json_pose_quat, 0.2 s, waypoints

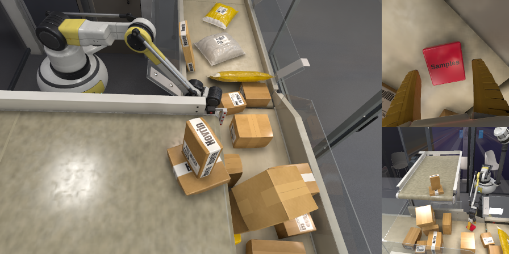R 641 357 42, 0 0 -100, -99 -12 0, 100. Camera 985 -318 1171, -30 45 -84, 73 67 10
{"arm": {"position": [0.641, 0.357, 0.042], "rotation": [0.001, -0.747, 0.665, 0.001], "gripper": 0.100}}

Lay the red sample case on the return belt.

{"arm": {"position": [0.640, 0.357, 0.039]}}
